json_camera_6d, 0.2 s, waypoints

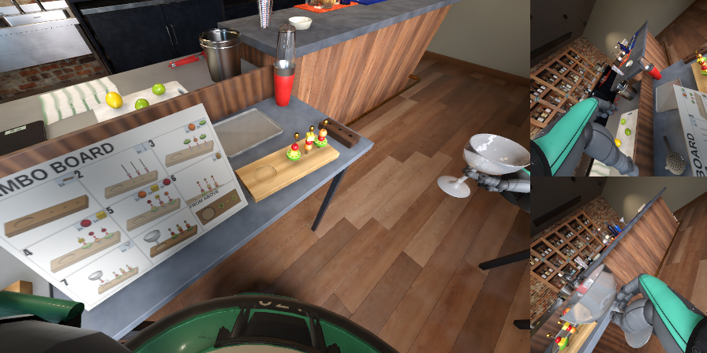R 521 -13 479, -88 -26 39, 45 -70 56, 4, tips 15 36 125, 24 54 126, 6 56 125, -11 43 56, -22 42 51. L -382 -181 209, -5 30 95, -39 87 -30, 96, tips 15 12 123, 21 -106 124, 4 -106 125, -13 -107 122, -28 -104 102. Base. Head 7 49. Camera 503, -1 -62 -78
{"right": {"position": [0.521, -0.013, 0.479], "rotation": [-0.132, -0.667, -0.733, 0.449, -0.700, 0.555], "gripper": 0.004, "thumb": [0.015, 0.036, 0.125], "index": [0.024, 0.054, 0.126], "middle": [0.006, 0.056, 0.125], "ring": [-0.011, 0.043, 0.056], "little": [-0.022, 0.042, 0.051]}, "left": {"position": [-0.382, -0.181, 0.209], "rotation": [0.921, 0.383, -0.069, -0.385, 0.873, -0.299], "gripper": 0.096, "thumb": [0.015, 0.012, 0.123], "index": [0.021, -0.106, 0.124], "middle": [0.004, -0.106, 0.125], "ring": [-0.013, -0.107, 0.122], "little": [-0.028, -0.104, 0.102]}, "base": [0.000, 0.000, 0.000], "head": [0.122, 0.854]}

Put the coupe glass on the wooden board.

{"right": {"position": [0.510, -0.023, 0.473], "rotation": [-0.140, -0.660, -0.738, 0.450, -0.707, 0.546], "gripper": 0.000, "thumb": [0.019, 0.055, 0.118], "index": [0.021, 0.043, 0.122], "middle": [0.006, 0.047, 0.120], "ring": [-0.010, 0.043, 0.056], "little": [-0.022, 0.042, 0.051]}, "left": {"position": [-0.382, -0.182, 0.210], "rotation": [0.921, 0.381, -0.078, -0.386, 0.873, -0.298], "gripper": 0.096, "thumb": [0.015, 0.012, 0.123], "index": [0.021, -0.106, 0.124], "middle": [0.004, -0.106, 0.125], "ring": [-0.013, -0.107, 0.122], "little": [-0.028, -0.104, 0.102]}, "base": [0.000, 0.000, -0.001], "head": [0.120, 0.853]}
